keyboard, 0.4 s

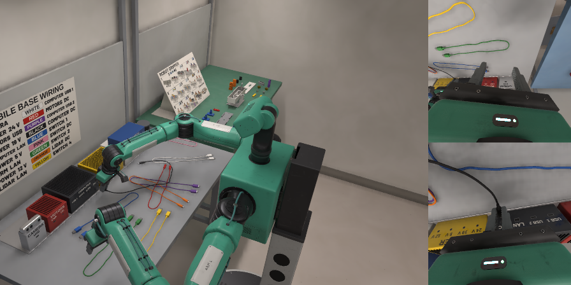R -396 1121 1326, -27 96 11, -39 0 -92, 10. L -300 1005 892, -30 91 27, -67 0 -74, 60. Base. Camera 1178, 5 53 85, 100 -9 0

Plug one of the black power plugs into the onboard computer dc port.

R> a4 f3 w1 x10
